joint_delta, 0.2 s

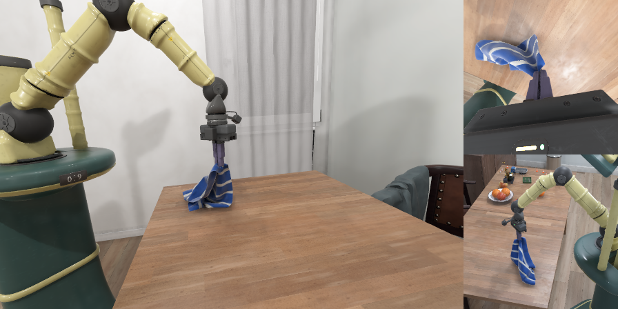R joints -36 42 12 97 -11 43 -37, 435 360 179, -1 -1 -100, 100 0 -1, 2. Torso joints 680. Camera 847 -144 339, -57 80 -21, 82 57 -5

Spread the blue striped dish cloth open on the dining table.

R512538496470493491486498
